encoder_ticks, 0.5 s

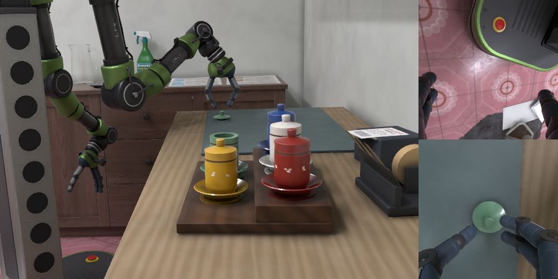R joints -5 2 120 -27 -92 -143, 494 -236 845, 0 0 -100, -76 64 0, 30, tips 0 -24 146, 12 23 146, -12 23 146. L joints 20 0 53 -4 -110 -6, 218 279 484, -28 -11 -95, -92 -23 30, 126, tips 0 75 145, 12 -74 147, -12 -74 147. Torso joints 549. Base. Camera -596 -1468 1114, 62 75 -23, 76 -65 -3
1993,2072,3418,1741,1005,416,30,0,-24,146,12,23,146,-12,23,146,2279,2044,2646,2003,802,1981,126,0,75,145,12,-74,147,-12,-74,147,549,0,0,2048

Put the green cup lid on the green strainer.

1994,2054,3387,1741,1051,438,30,0,-24,146,12,23,146,-12,23,146,2279,2044,2646,2003,802,1981,126,0,75,145,12,-74,147,-12,-74,147,549,0,0,2048
